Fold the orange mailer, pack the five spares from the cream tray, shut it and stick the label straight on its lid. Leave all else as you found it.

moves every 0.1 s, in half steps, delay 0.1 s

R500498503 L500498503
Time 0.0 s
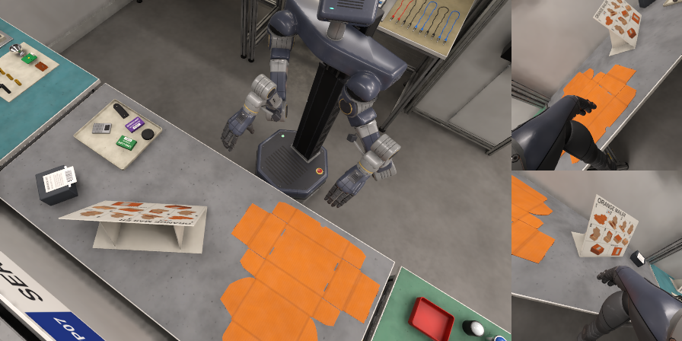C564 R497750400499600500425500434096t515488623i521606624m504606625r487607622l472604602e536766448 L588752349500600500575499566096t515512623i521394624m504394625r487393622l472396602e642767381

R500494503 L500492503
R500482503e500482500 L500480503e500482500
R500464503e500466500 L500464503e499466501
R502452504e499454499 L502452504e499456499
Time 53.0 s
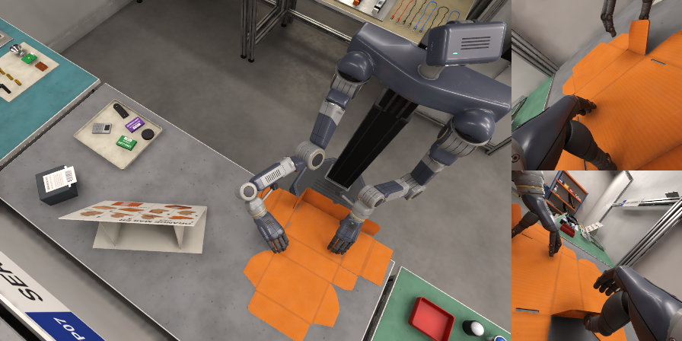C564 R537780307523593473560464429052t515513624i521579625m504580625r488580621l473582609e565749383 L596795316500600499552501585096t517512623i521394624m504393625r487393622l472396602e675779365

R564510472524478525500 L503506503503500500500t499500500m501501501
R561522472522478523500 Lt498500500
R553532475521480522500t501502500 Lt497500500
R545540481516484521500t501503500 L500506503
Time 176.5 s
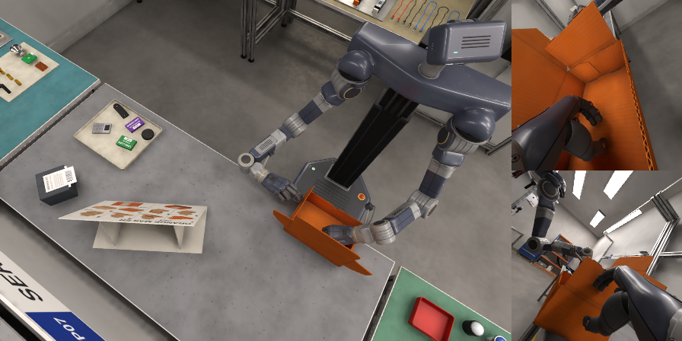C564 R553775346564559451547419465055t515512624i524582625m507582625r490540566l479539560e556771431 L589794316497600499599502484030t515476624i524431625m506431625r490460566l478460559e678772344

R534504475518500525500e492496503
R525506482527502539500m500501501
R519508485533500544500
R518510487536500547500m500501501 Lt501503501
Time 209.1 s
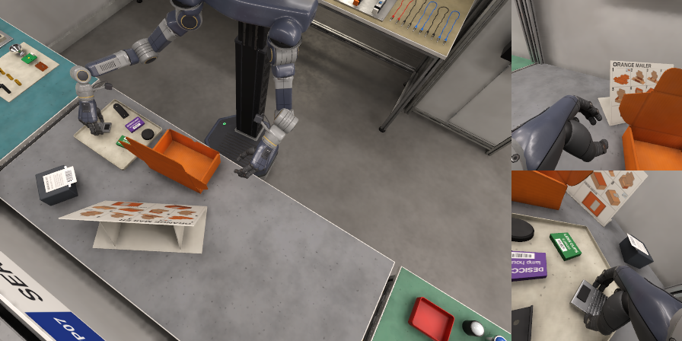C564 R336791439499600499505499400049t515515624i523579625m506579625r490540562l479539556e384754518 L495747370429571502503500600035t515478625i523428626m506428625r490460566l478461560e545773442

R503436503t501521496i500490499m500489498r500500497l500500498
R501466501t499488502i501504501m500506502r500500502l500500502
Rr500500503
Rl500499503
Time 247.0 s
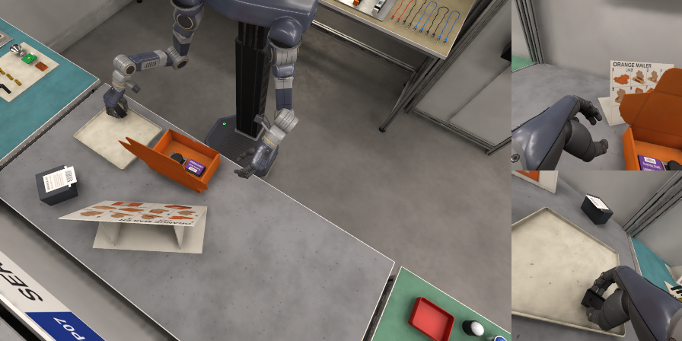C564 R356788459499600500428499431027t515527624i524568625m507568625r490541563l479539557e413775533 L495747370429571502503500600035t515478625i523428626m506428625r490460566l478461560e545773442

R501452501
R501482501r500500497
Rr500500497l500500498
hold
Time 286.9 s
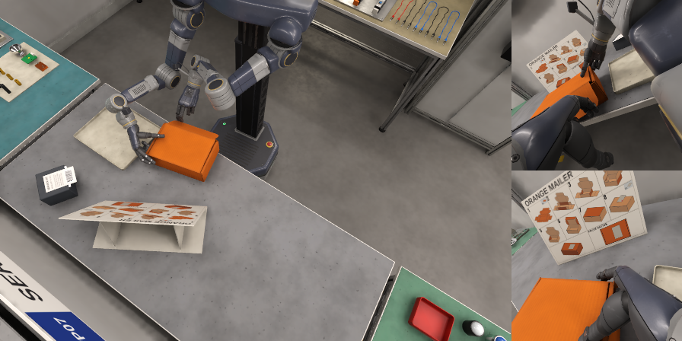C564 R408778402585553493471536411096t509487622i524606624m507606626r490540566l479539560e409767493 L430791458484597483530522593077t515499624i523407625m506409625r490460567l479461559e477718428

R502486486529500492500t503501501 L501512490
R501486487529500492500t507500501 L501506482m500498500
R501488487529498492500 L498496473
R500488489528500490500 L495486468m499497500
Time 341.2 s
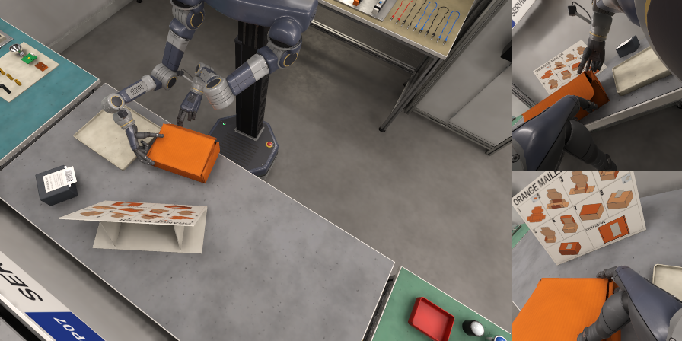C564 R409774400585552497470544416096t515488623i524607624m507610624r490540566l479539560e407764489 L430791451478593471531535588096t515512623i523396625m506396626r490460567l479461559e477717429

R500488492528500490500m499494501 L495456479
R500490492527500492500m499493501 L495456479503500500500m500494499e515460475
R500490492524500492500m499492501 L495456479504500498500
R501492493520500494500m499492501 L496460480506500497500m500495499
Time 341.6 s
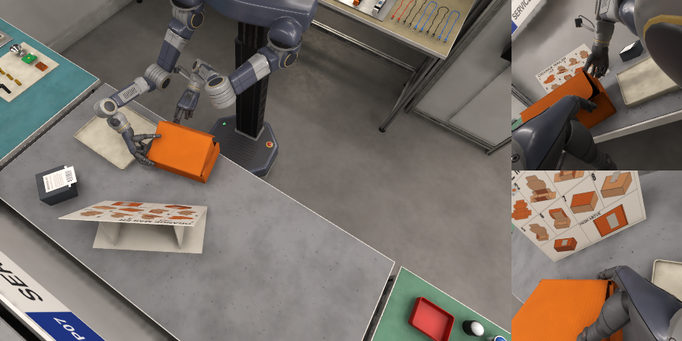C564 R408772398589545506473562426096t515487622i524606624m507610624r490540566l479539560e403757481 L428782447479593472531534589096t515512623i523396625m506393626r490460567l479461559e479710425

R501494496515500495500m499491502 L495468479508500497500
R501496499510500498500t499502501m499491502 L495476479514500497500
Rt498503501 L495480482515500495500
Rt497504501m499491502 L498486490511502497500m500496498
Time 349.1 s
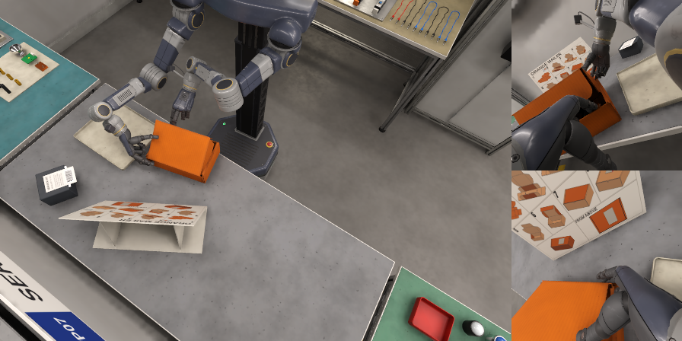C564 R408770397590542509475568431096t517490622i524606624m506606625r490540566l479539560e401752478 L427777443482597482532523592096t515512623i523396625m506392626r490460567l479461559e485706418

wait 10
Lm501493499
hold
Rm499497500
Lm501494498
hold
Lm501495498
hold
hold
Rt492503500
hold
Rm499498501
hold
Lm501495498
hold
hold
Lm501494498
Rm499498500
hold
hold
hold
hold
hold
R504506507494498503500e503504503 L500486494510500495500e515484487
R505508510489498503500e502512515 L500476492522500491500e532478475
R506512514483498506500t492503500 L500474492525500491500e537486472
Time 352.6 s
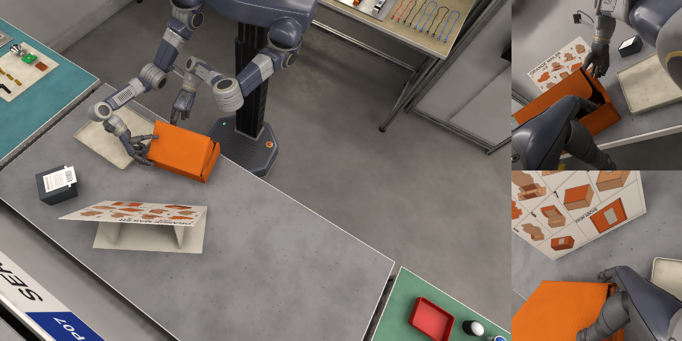C564 R408771397590543509475567430096t518490623i524606624m506606625r490540566l479539560e401753479 L427776442485598487532517593096t515512623i523396625m507394625r490460567l479461559e488703416

R509514517475498509500 L500480494522500494500m500494498e533494476
R508512518472500510500 L500488500e517494488
R508512518469500510500 L502492504504500498500m499495499
R508516518466500513500m499497501 L506494511
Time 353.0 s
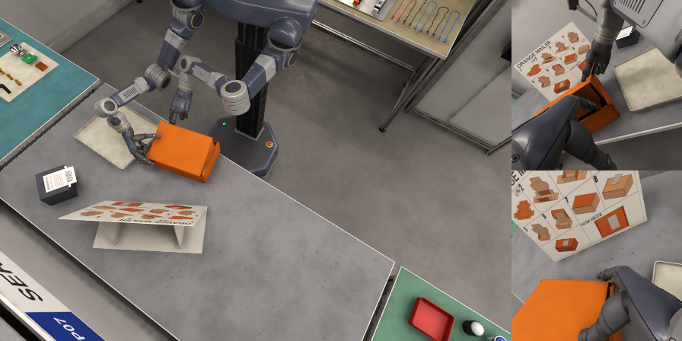C564 R408773399587549501472551419096t515493623i524606624m506607625r490540566l479539560e405762487 L427773442489599500532504595096t515512623i523396625m507393625r490460567l479461559e492702413

R505518518466500513500 L509492517
R506518517466500513500 L511482526
R505516515468500511500t496500500 L513474534m500497499
R505514513473500508500t498500500 L513466534500502500500m500504501
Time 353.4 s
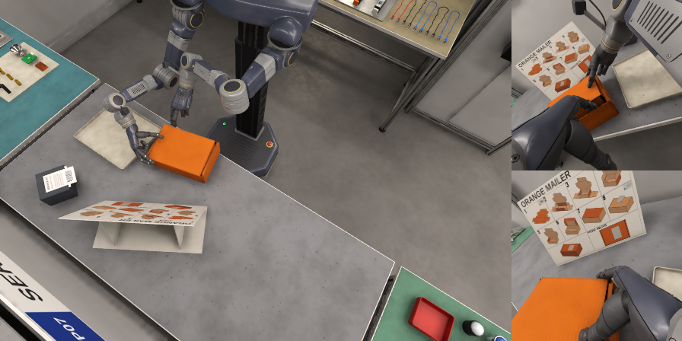C564 R409776402582556488468527409096t513493623i524606624m506607625r490540566l479539560e412770496 L429771447489599500532503595096t515512623i523396625m506388624r490460567l479461559e490702414

R502506507483500506500m500497500 L515458528m500505501e497474506
R488468495499500501500m500497500 L540460499499500501500e526472483
R475428482511500497500t498499499 L567464466496500502500m500502501e558472464
R470410488t502497500m501500500 L580468452496500502500e576468459
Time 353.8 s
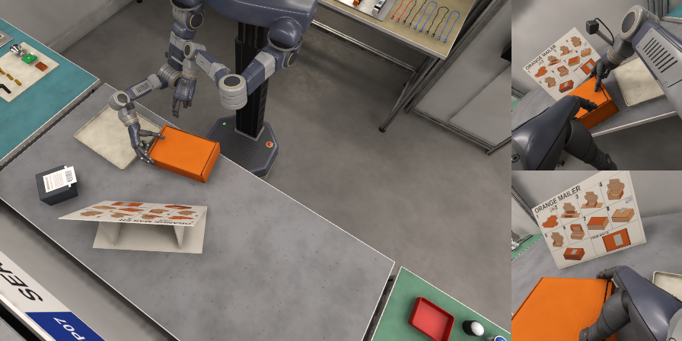C564 R407772401581556484468520407096t512493623i524606624m506604625r490540566l479539560e409768494 L435762449489599499533504594096t515512623i523396625m506393625r490460567l479461559e495696412

R472416504504500498500t503496501m500502500 L578470458497500500500
R483444509m500503500 L549480477
Rt502498500
Rt501499500
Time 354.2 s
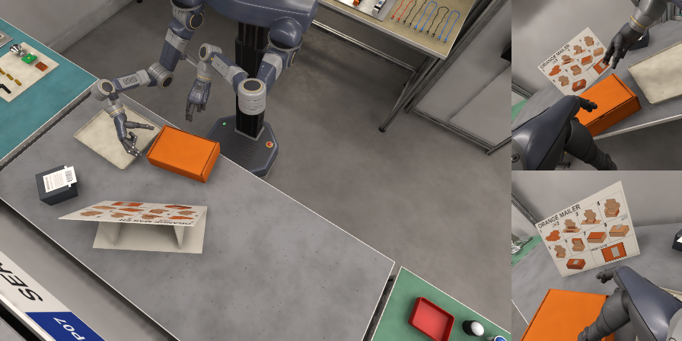C564 R402758401582556486468524408096t514489623i524606624m506606626r490540566l479539560e403763490 L448757441488599498533506594096t515512623i523396625m506393626r490460567l479461559e506692406

L499500501
R501500501
hold
R507498507493486507500t500508501i500489501m500492499 L508500488497516500500t500492502i500509501m500509500
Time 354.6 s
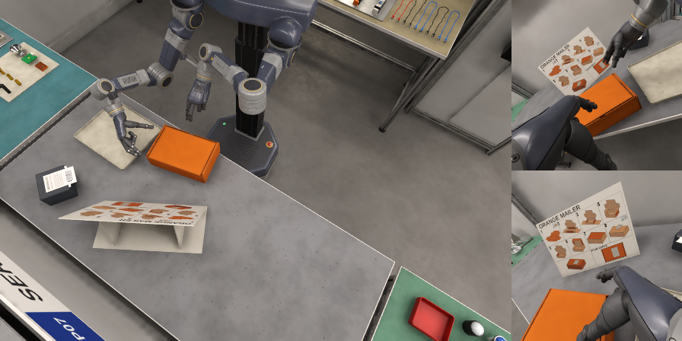C564 R402759401582556486468524408096t515488623i524606624m506606626r490540566l479539560e404763490 L447757441489599498533506594096t515512623i523396625m506393626r490460567l479461559e506692407

R515498514484464520500t500511501i500485501m500488499 L514502464497544497500t500488502i500512501m500512500
R519498518476448529500t500511501i500487501m500488500 L522504447497562497500t500490501i500512500m500511500e642482468
R523498519473444532500t500512500i500489500m500487500 L526504440497568497500t500489500i501509500m500511500e663480480
R523498522473444532500t500512500i500488500m500487501 L528504441498570496500t500491500i501510500m500512500e658486500
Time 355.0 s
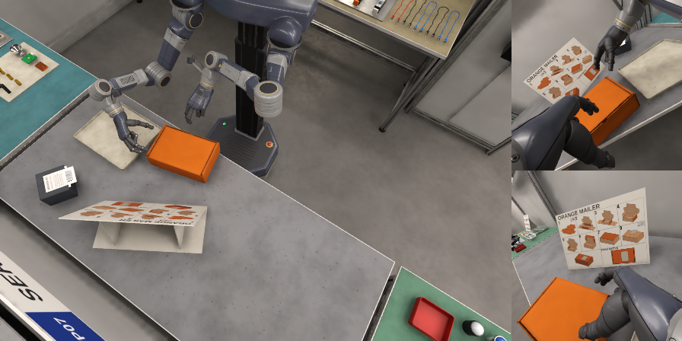C564 R404759405574568501494507400079t515499624i523591626m506594625r490540566l479539560e401760488 L450758432490600499563507578079t516501625i523408626m506405626r490460567l479461559e532689401

R522496523473442532500t500512500i500490500m500488500 L525504444498570496500t500490500i500511500m500512500e639484515
R519498523476446529500t500512500i500489500m500488500 L521504448497564497500t500490500i500510500m500512500e607490520
R516500521480456525500t500511500i500488500m500488500 L517504456497554500500t500491500i500511500m500512500e577512517
R515502516482462522500t500510500i500493500m500489500 L514506461497546500500t500491500i500511500m500512500e560534509
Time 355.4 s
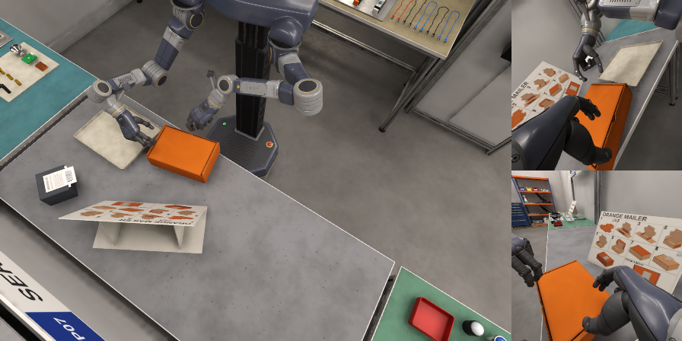C564 R408760410553584512535492407049t515514624i523577626m506579625r490540566l479539560e399757486 L455760420494600501592505538054t515489625i524421626m506420626r490460567l479461559e556688404

R516502515484462520500t500509500i500494500m500495500 L514506461499546499500t500491500i500506500m500506500e544540505
R518504516484460520500t500503500m500496500 L516508460499548499500t500491500i500504500m500505500e534542504
R516504518481460521500t500503500 L516508460496548499500t500494499i499506499m500505499r500500499e527572500
R518504522478456523500t500503499i500497499m500497499r500500499l500500499e493494502 L517508458496552496500i500502500m500502500e511608497
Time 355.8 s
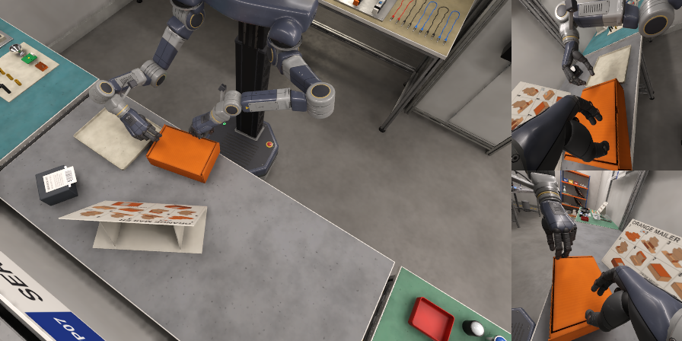C564 R410761413534593514562488423033t515523624i523570626m506570625r490540566l479539560e398755485 L458762411496600502600504504034t515478625i524430626m506430626r490460567l479461559e564699405

R521506525477450528500t500510498i500495499m500495499r500500497l500500498e478486512 L520510453496562496500t500492498i500504499m500504499e490604496
R521508528474446531500t500501500i500501500m501500500r501500500l500500499e464480521 L516510463497550497500t500499500i500498500m500499500
R521508530474444531500r500500501e460476526 L505504486499524499500i500498500
R517522526482458522500i500503500l500500501e467482527 L501514501
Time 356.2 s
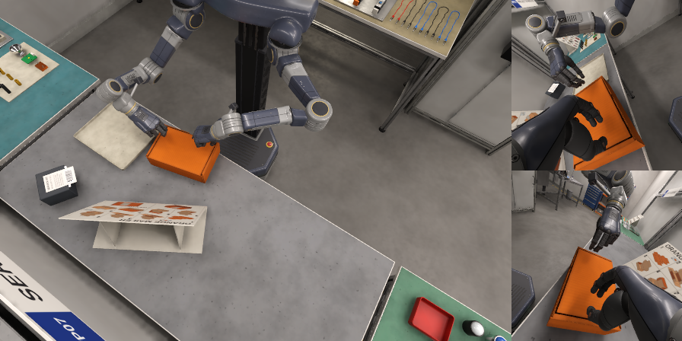C564 R413763417509600504589494455025t515528624i523567625m506567625r490540565l479539559e391752489 L462764402498600501595502468026t515473624i524433625m506432625r490460566l479461559e563713405

R506540514492482509500i500501500m500501500e485500525 L502536504
R502548504 L501546501
R500544500 L500544500
R500538500 L500538500
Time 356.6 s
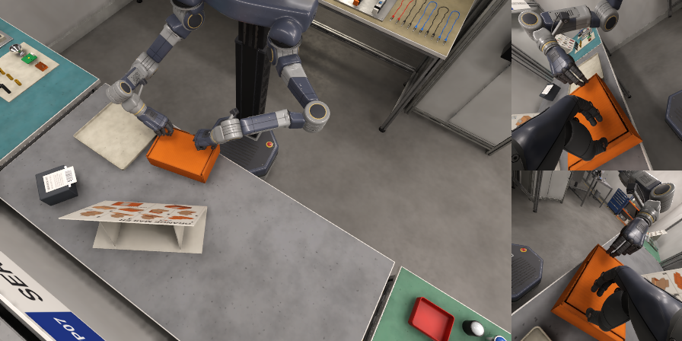C564 R415770420502600499595498467030t515525624i524569625m507569625r490540566l478539560e390753493 L462770403498600501594502467030t515475624i524431625m506431625r490460566l479461559e563717405

R501534501 L500534500
R500528503 L501528501t499501500
R500528500t500499501 Lt499501501
R500524497 L499522499
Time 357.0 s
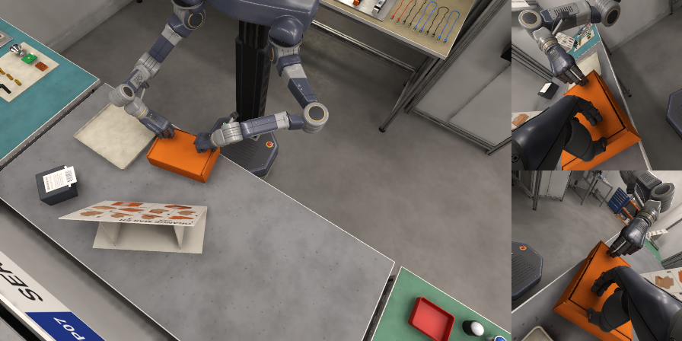C564 R415774420500600498594499467029t513525623i524570625m507569625r490540566l478539560e391754494 L462774403498600500595502467029t514474623i524431625m506431625r490460566l479461559e561720405

R500516497t503498501 L499514499t501502502
R500512494501502496500 L500512492501504501500
R504512490501506496500t503498501 L501512482503508503500e499510501
R509512484500512497500 L502512469501510501500t498503501
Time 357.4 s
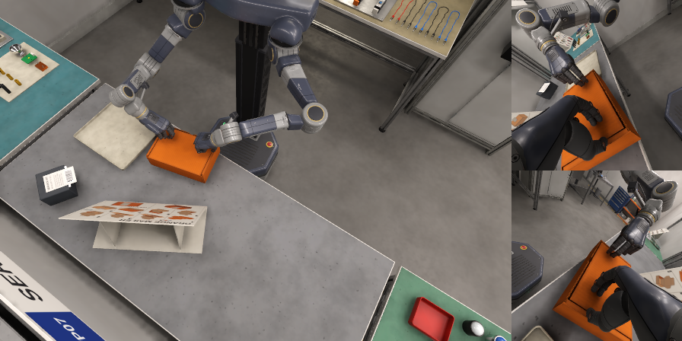C564 R415774419500600499594499466030t516524624i524569625m507569625r490540566l478539560e391754493 L462774402499600501594501465028t519474624i524431625m506431625r490460566l479461559e561720405

R512512478500514497500 L503512456500512503500t494504501
R512514476500514497500t498503501 L502512450500514503500t492506501
R513514474498514496500t496506500 L501506455500514503500t495503500
R512494481498508496500t493510500 L503484465500510500500m500499501
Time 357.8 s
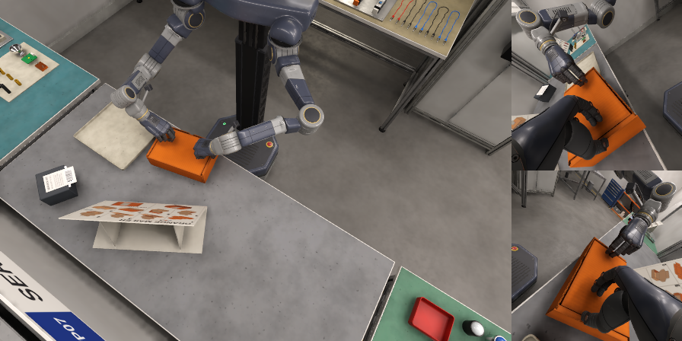C564 R416774415500600500590500457040t523514626i524569625m507569625r490540566l478539560e392754492 L462775393498600501590502457032t514477625i524430625m506431625r490460566l479461559e556722404

R505464488497504497500t492515499 L502454483t501499499i500501500e494468492
R501452499t496507499 L500448497t502498499
R503470506t499501499 L502470507
Lt501499500
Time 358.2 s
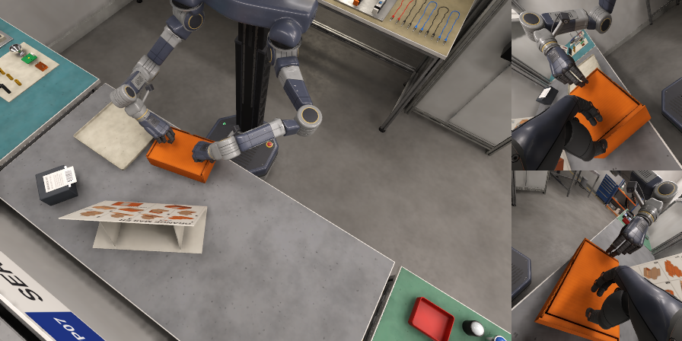C564 R417768412501600499589499454028t514526625i524569625m507569625r490540566l478539560e391752490 L462768389498600502589502454031t514476624i524431625m506430626r490460566l479461559e556717403

R502498504
Rt501499500
hold
hold
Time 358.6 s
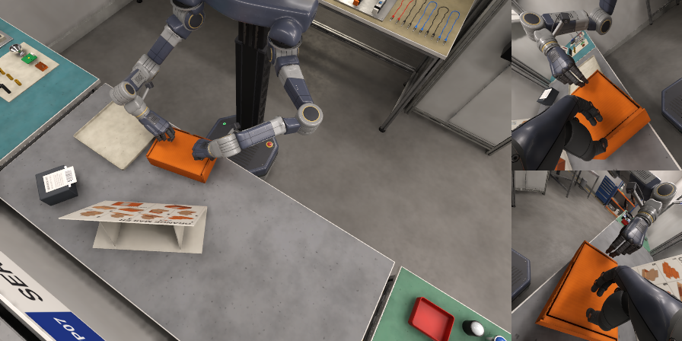C564 R418768413501600498589498454030t515525624i524569625m507569625r490540566l478539560e391752490 L462767390498600501589502454030t515476624i524431625m506430626r490460566l479461559e556717403

R497500503 L500500503
hold
L499500501
hold
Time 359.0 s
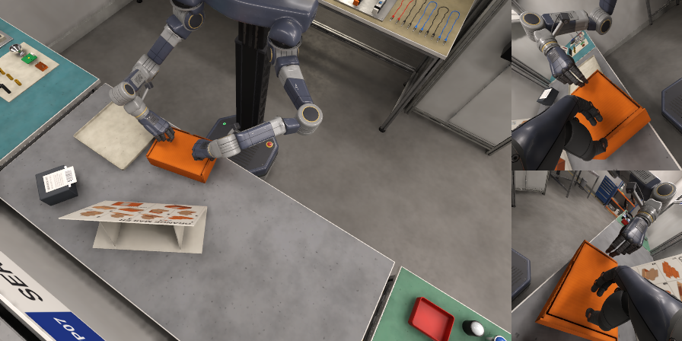C564 R417768413501600498589498454030t515525624i524569625m507569625r490540566l478539560e391752490 L462767390498600501589502454030t515476624i524431625m506430626r490460566l479461559e556717403

hold
R496482493490522499500t500497500i500503500m500503500 L510498539499484499500
R488466483481546496500e498516528 L521496577497468500500
R487458482476554497500m500503500 L527494594499462501500
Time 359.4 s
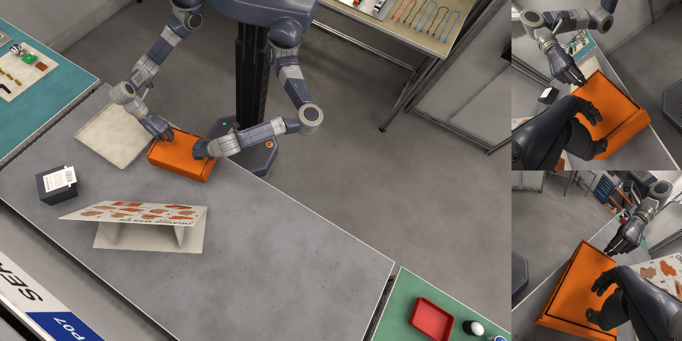C564 R416765411501600494583495444032t515523625i524571625m507570625r490540566l478539560e391754493 L463768395499600501592501462030t515476624i524431625m506430626r490460566l479461559e563716405

R488458483476554497500 L526496595500464500500e556470522
R487464479476552497500 L526512598500476500500e540472518
R485472475477552498500 L529528595500490500500e533488517
R486480476477554498500 L521540566501496501500e519508512
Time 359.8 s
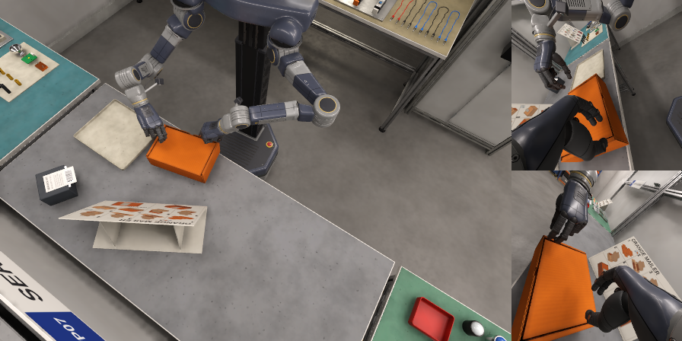C564 R413757406498597476554481418036t515522625i524572625m507572625r490540566l478539560e394759498 L469769416499600499598501482030t515476624i524431625m506430626r490460566l479461559e573711410

R488486478477554498500 L511546529e503518506
R489490479477552498500 L503550506e496528502
R491490478477552498500 L496546493
R491492478476554497500 L491528478
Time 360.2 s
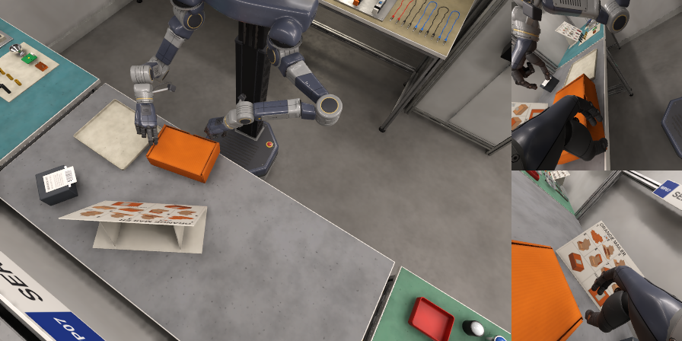C564 R410754400487592463517465408036t515522625i524572625m507572625r490540566l478539560e402766500 L471779421498600500599502484030t515476624i524431625m506430626r490460566l479461559e574716410

R489494476474554498500 L486508462
R489500476476554499500 L484500455
R489504476479554499500 L486496459
R489506476479554497500 L494478486e494488495
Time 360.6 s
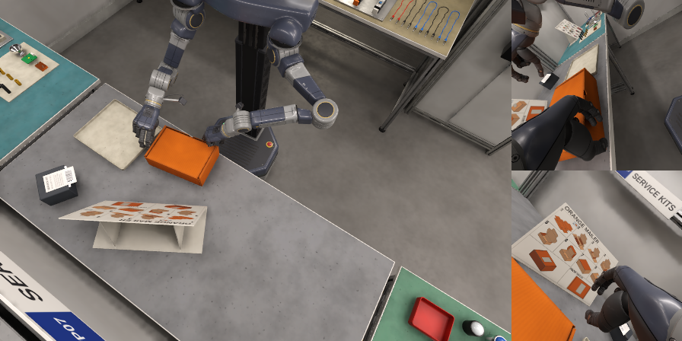C564 R407752394472585455479449417036t515522625i524572625m507572625r490540566l478539560e412771497 L468782413498600500599502483030t515476624i524431625m507431625r490460566l479461559e571718409

R486506476477554498500 L503454511e503466497
R486506476477554498500 L510428512
R491504478479550499500 L514414497
R495502487486532501500 L528426464501496501500
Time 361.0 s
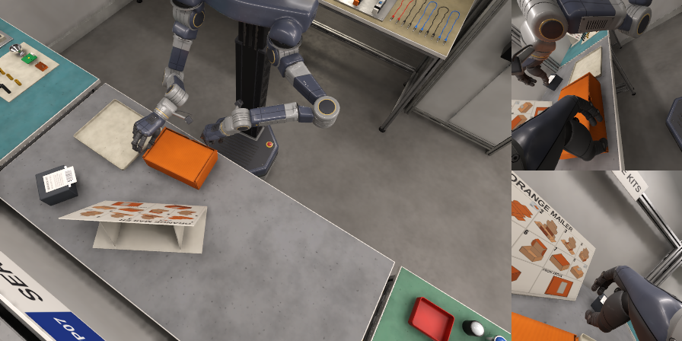C564 R403754388456578456448438441036t515522625i524572625m507572625r490540566l478539560e418770489 L469770413498600500599502483030t515476624i524431625m506431626r490460566l479461559e573710410

L543444436500494503500e536492523
L552454423500494503500e539496525
L550458429502494504500e529502522
L531472458e516502512
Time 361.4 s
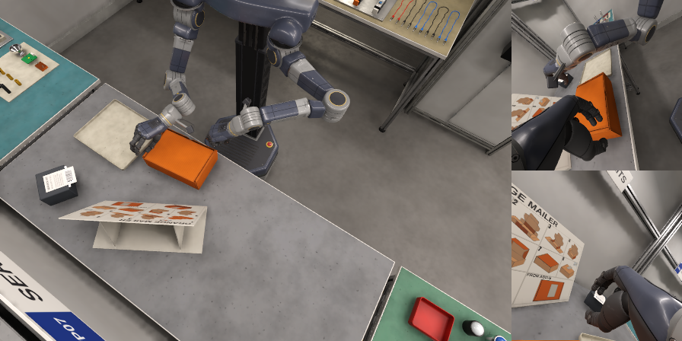C564 R403754387451576457443435449036t515522625i524572625m507572625r490540566l478539560e419769488 L479757398496600500599504488030t515476624i524431625m506431626r490460566l479461559e581709415

hold
hold
L497500503
R499498501
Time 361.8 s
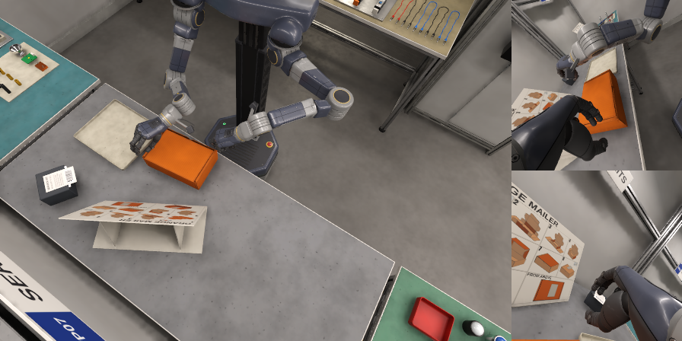C564 R403754387451576457443435449036t515522625i524572625m507572625r490540566l478539560e419769488 L481755395495600501599505489030t515476624i524431625m506431626r490460566l479461559e582709415

hold
R500498503
L499498504
hold
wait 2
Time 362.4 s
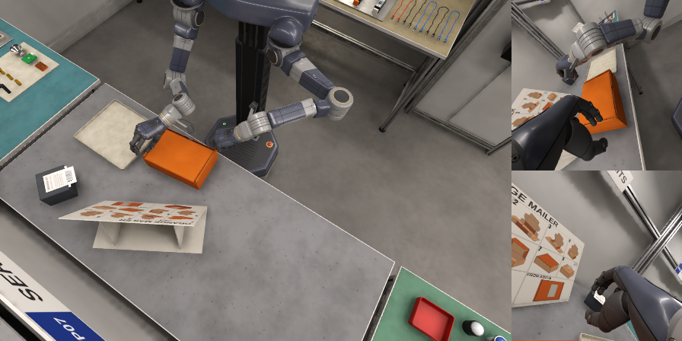C564 R403754387451576457443435449036t515522625i524572625m507572625r490540566l478539560e419769488 L481755395495600501599505489030t515476624i524431625m506431626r490460566l479461559e582709415

B503500497
B512502488
B524503475
B535504464
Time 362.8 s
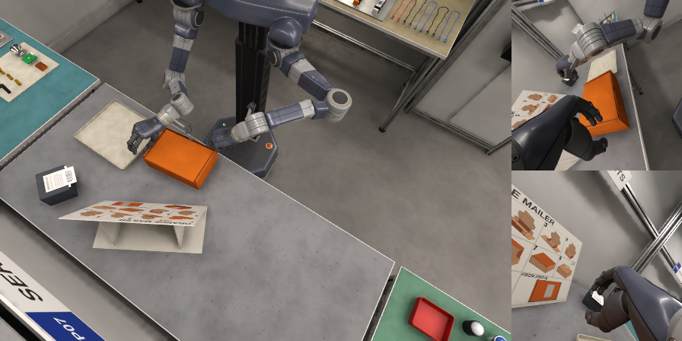C564 R397753387449576459442435452036t515522625i524572625m507572625r490540566l478539560e416769486 L475754392495600500599505485030t515476624i524431625m506431626r490460566l479461559e576709407

B543504456
B547504451
B547504450
B544504454
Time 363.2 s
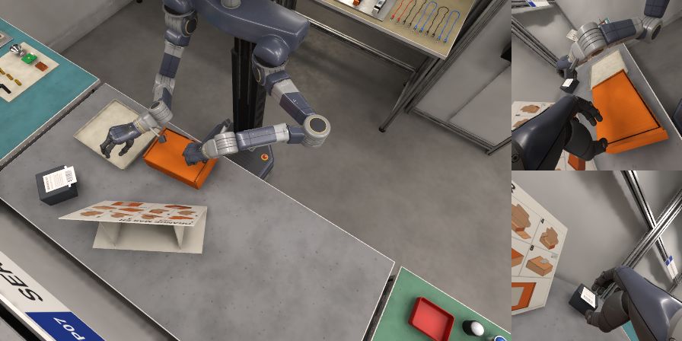C564 R370754382444576467435436460036t515522625i524572625m507572625r490540566l478539560e404769480 L448756376495600502595505471030t515476624i524431625m506431626r490460566l479461559e552709378

B537504461
B527503471
B515502484
hold
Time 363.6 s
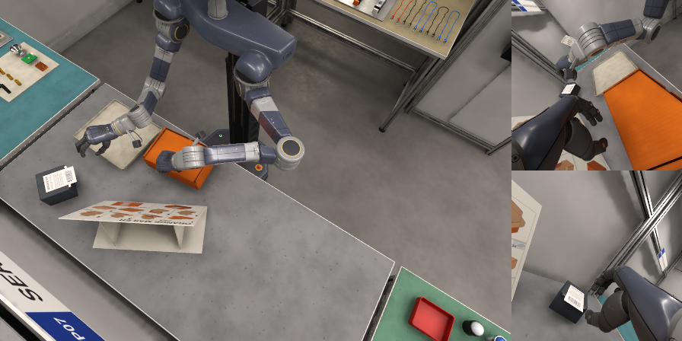C564 R354754383442577472431436466036t515522625i524572625m507572625r490540566l478539560e397769477 L431755370496600502592505462030t515476624i524431625m506431626r490460566l479461559e535709363

hold
hold
L497500500
hold
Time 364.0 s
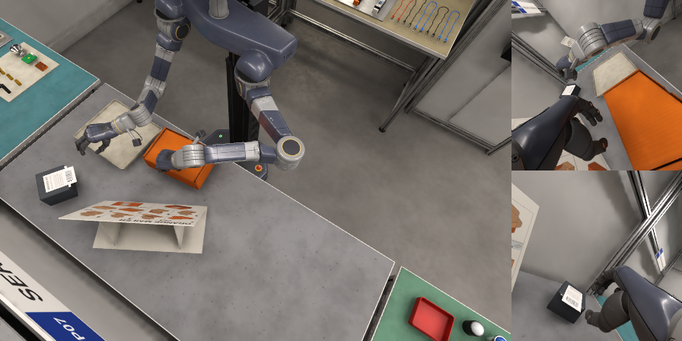C564 R355753384441576472432435466036t515522625i524572625m507572625r490540566l478539560e397769477 L433755371495600502592505462030t515476624i524431625m506431626r490460566l479461559e535709363

hold
hold
hold
hold
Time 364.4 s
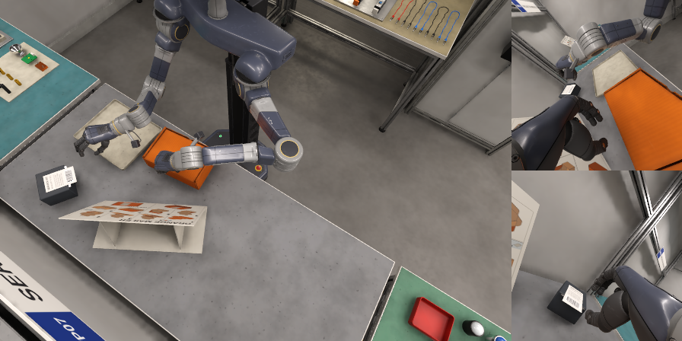C564 R354754384442576472432435466036t515522625i524572625m507572625r490540566l478539560e397769477 L432755370495600502592505462030t515476624i524431625m506431626r490460566l479461559e535709363

hold
R474542492496500507500
R450584481492502514500
R441602478491502516500
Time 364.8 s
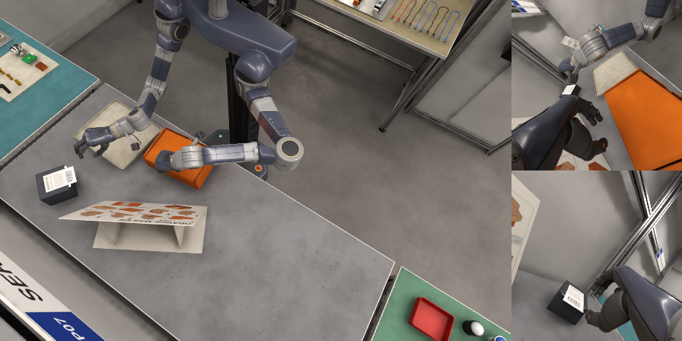C564 R349763381437572471435431469036t515522625i524572625m507572625r490540566l478539560e398770480 L432755370495600502592505462030t515476624i524431625m506431626r490460566l479461559e535709363

R441596478492500514500
R437572474495500509500
R434540471
R442516474
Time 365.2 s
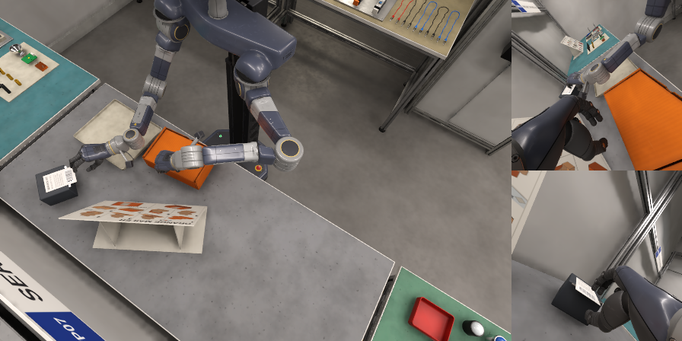C564 R335778375432567469440425471036t515522625i524572625m507572625r490540566l478539560e396768478 L432755370495600502592505462030t515476624i524431625m506431626r490460566l479461559e535709363

R457504482
R477498492
hold
hold
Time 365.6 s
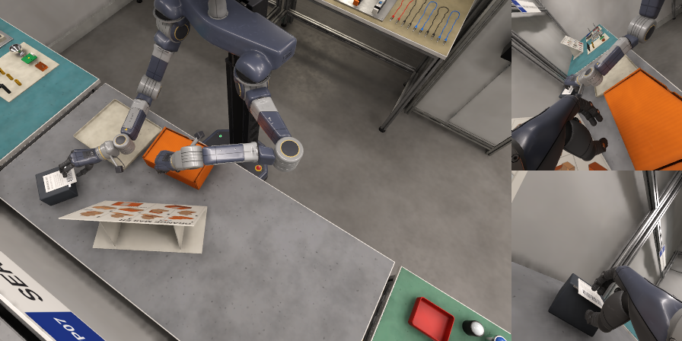C564 R329779372433567468440425472036t515522625i524572625m507572625r490540566l478539560e393766474 L432755370495600502592505462030t515476624i524431625m506431626r490460566l479461559e535709363

R500498503
hold
hold
R500498503
hold
hold
R500498503
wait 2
Rt500506500i500495500m500495500
hold
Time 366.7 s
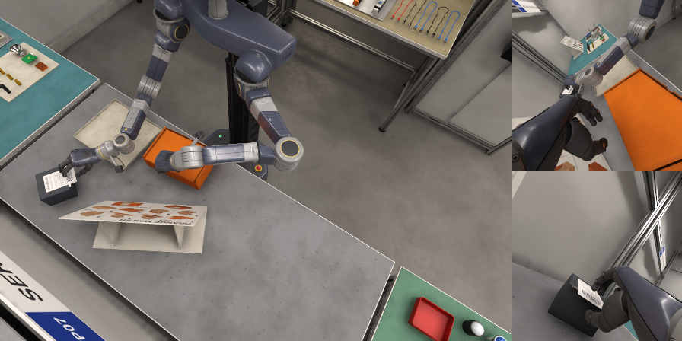C564 R329779372433567468440425472036t515522625i524572625m507572625r490540566l478539560e393766474 L432755370495600502592505462030t515476624i524431625m506431626r490460566l479461559e535709363

Rt500506500i500495500
Rt500505500i500495500m500495500
Rt500504500i500495500m500495500
Rt500504500i500495500m500495500
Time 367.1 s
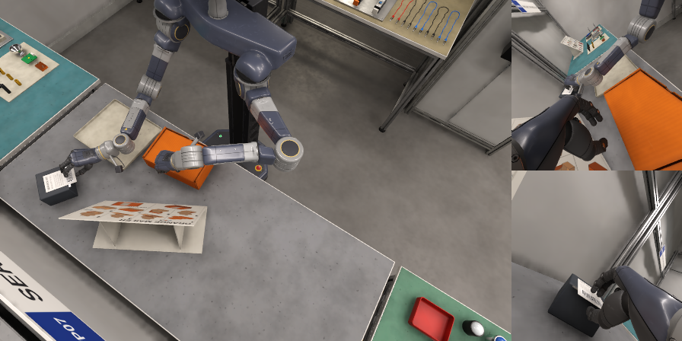C564 R329779372433567468440425472022t515529625i524566625m507566625r490540566l478539560e393766474 L432755370495600502592505462030t515476624i524431625m506431626r490460566l479461559e535709363

Rt500504500i500495500m500495500
Rt500505500i500495500m500495500
Rt500505500i500495500m500495500
Rt500505500i500495500m500495500
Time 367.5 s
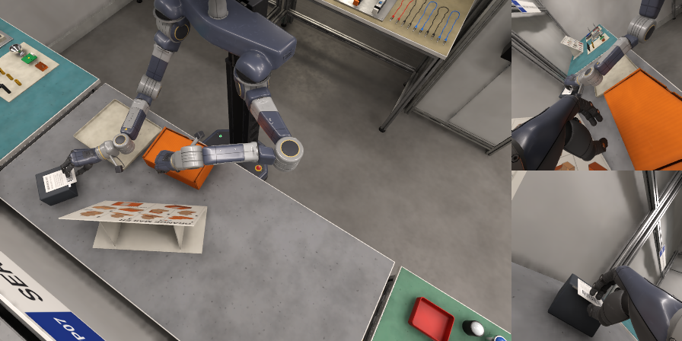C564 R329779372433567468440425472011t515534625i524560626m507560625r490540566l478539560e393766474 L432755370495600502592505462030t515476624i524431625m506431626r490460566l479461559e535709363

Rt500505500i500494500m500495500
Rt500505500i500494500m500499500
R499492501i500499499m500500499
R497482500t500507497i499496498m499496498r500500499
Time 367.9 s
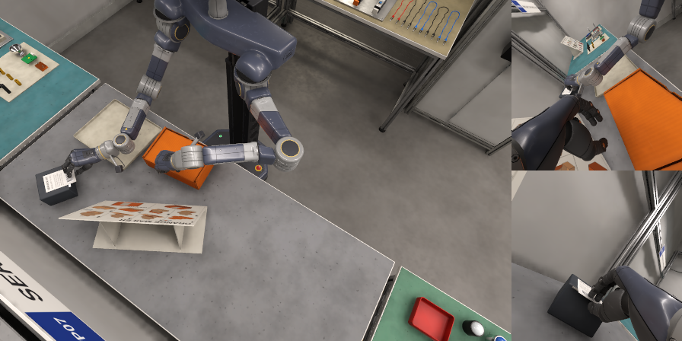C564 R329778372432567468440425472005t515536625i524556627m507557626r490540566l478539560e393766474 L432755370495600502592505462030t515476624i524431625m506431626r490460566l479461559e535709363

R497466500t501509496i499495497m499495498r500500497l501500498
R500448503t501508497i499494498m500494498e487492496
R514430508t501508497i499494498r500500497l501500497e489494500
R533418517t501508498m500496499r500500497
